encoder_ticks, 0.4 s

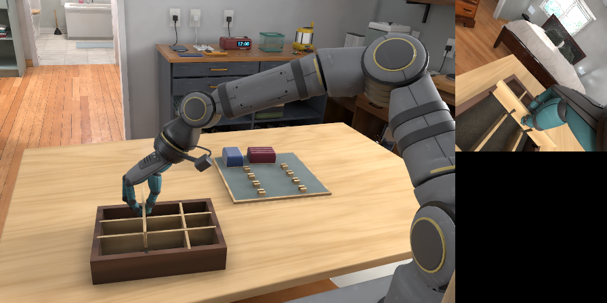R joints 14 49 65 96 -26 34 -38, 422 337 90, 2 -1 -100, 7 100 0, 0, tips 13 33 105, 18 46 105, 3 45 106. Torso joints 479. Base. Camera -178 414 503, 84 -33 -43, -34 -94 6
2212,2610,2786,3142,1751,2436,1620,0,13,33,105,18,46,105,3,45,106,479,0,0,2048

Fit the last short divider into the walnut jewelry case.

2219,2625,2782,3156,1748,2412,1611,0,13,49,99,17,37,102,4,39,103,479,0,0,2048
